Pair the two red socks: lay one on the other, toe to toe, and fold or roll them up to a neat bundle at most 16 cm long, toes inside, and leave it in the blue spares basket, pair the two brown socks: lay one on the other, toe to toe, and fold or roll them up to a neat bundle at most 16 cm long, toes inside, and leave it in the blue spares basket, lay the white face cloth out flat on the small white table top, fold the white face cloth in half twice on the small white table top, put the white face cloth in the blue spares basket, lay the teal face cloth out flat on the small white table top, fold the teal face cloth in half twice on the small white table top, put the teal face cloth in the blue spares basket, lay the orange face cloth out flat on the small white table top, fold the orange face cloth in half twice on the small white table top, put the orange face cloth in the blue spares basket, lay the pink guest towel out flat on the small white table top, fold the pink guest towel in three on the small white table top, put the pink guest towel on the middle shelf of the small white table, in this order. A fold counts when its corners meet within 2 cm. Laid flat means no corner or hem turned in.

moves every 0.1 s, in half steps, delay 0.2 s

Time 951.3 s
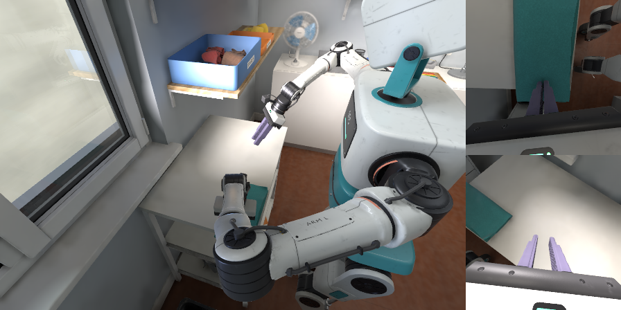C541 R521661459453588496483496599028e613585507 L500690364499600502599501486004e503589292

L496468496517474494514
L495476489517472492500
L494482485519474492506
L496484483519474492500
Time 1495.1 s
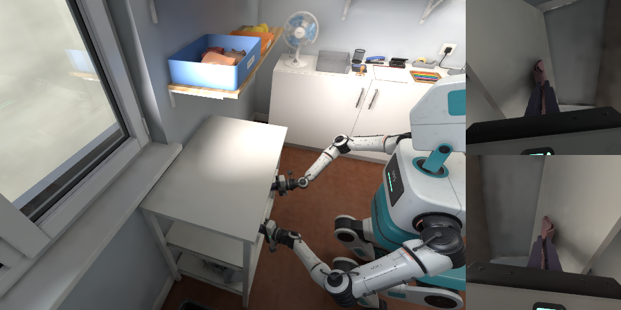C541 R529760473405531505531595500007e645700497 L507760416422529555474404514008e581703320

R510526497499500476500 L508526497486500478500
R506522497498500478500 L504520496486500480500
R502516496498500482500 L504516496490500483500
R502508498499500488500
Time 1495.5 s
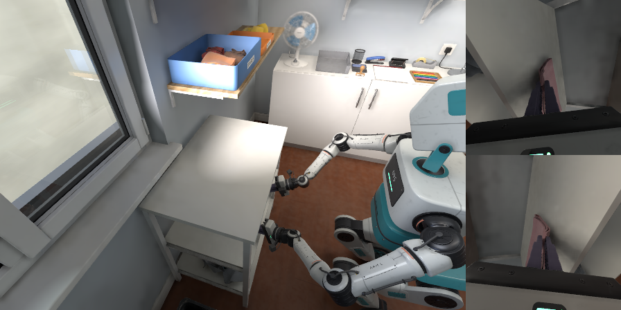C541 R531765472410543505543590499007e643696499 L509765415426542552464409521008e580700320

R500502500 L500502500
hold
hold
hold
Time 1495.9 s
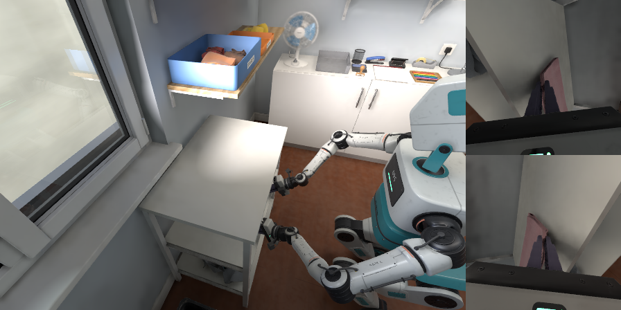C541 R531767472414551504551586498007e641693499 L510767415429549550457413525008e578697321

hold
R500498500 L500498500498500498509
R498496500500500498507 L498496500498500498514
R498494500 L498494502498500498507
R498492500498500496512 L498494502498500498512
R498492500499500494500 L498494502496500496500
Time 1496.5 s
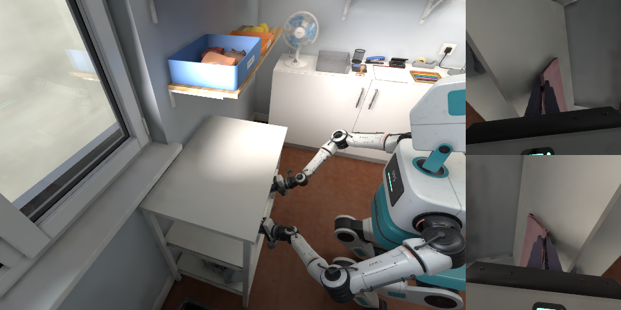C541 R531766472414552504552586498007e641693499 L509766415429550550457413525008e578696321

R498494500499500492518 L498496502495500491504
R496496500499500490500 L498496504495500489500
R494498501499500488500 L496496504495500491503
R494498501499500490500 L496498502495500493500
